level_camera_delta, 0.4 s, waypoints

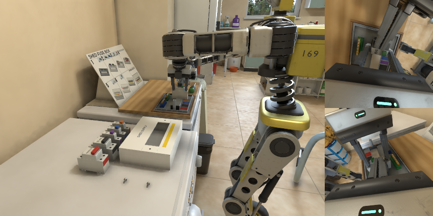R 92 326 1091, -39 36 -85, -91 0 41, 3. L 88 340 1060, 6 97 25, 97 0 -23, 56. Base. Camera 1277, 0 39 92, 100 1 0

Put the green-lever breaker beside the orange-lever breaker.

R501505500501500499504 L500503500 B500500500
